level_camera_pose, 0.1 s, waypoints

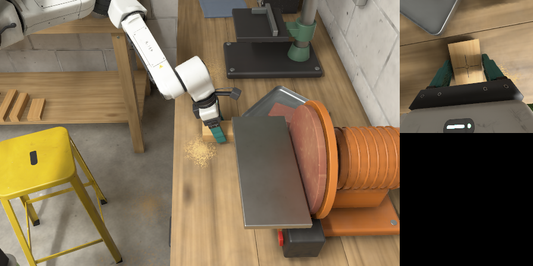R 61 817 780, 34 94 1, 4 0 -100, 70. Camera 841, 0 73 68, 100 0 0
R515704445534594501504500400070

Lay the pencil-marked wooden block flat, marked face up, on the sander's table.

R515704445534594501504500400021
